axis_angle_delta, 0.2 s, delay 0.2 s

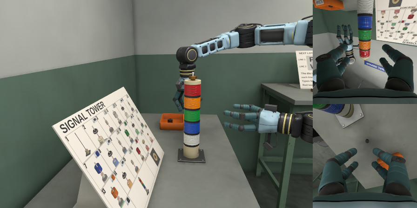R 539 -258 152, -3 0 -100, 91 -41 -2, 34, tips 19 -25 131, 19 25 131, -19 25 131, -19 -25 131. L 398 -51 188, 88 -48 0, 48 88 0, 76, tips 19 46 131, 19 -46 131, -19 -46 131, -19 46 131. Base. Camera 551 650 407, 13 -96 -25, -99 -13 -2

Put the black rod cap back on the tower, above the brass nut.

right position: 0.2 -1.4 -10.4; rotation: 0.24 -0.65 0.72 2.5; gripper: 3.4; index: 0.0 0.0 0.0; middle: 0.0 -0.1 0.0; ring: 0.0 0.0 0.0
left position: 0.0 0.0 0.0; rotation: -0.51 -0.86 0.02 0.2; gripper: 7.6; thumb: 0.0 0.1 0.0; index: 0.0 0.0 0.0; middle: 0.0 0.0 0.0; ring: 0.0 0.0 0.0
base: 0.0 0.0 0.0
